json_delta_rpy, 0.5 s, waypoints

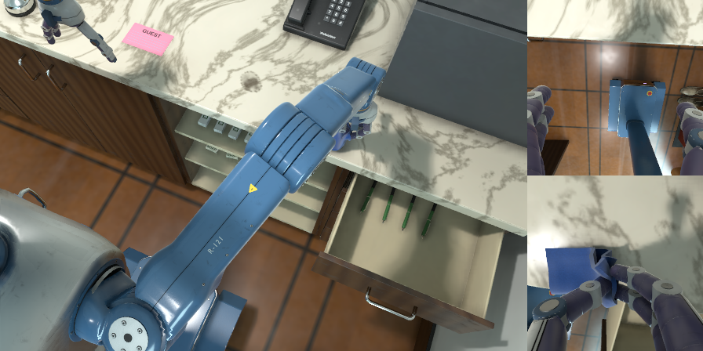R 669 -392 273, 12 -6 -99, 28 -96 9, 0, tips 0 -11 145, 12 3 147, -12 3 146. L 547 225 421, 0 0 -100, 0 -100 0, 126, tips 0 75 145, 12 -74 147, -12 -74 147. Camera 108 -401 1208, 36 15 -92, 40 -92 0

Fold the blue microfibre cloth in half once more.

{"right": {"position": {"x": -6.6, "y": 21.9, "z": -2.1}, "rotation": {"roll": -4.8, "pitch": -1.2, "yaw": -2.3}, "thumb": {"thumb_x": 0.0, "thumb_y": 30.8, "thumb_z": -19.9}, "index": {"index_x": 0.0, "index_y": -26.4, "index_z": -16.6}, "middle": {"middle_x": 0.0, "middle_y": -25.4, "middle_z": -15.5}}, "left": {"position": {"x": -0.3, "y": 0.0, "z": 0.1}, "rotation": {"roll": 0.0, "pitch": -0.1, "yaw": 0.0}}}
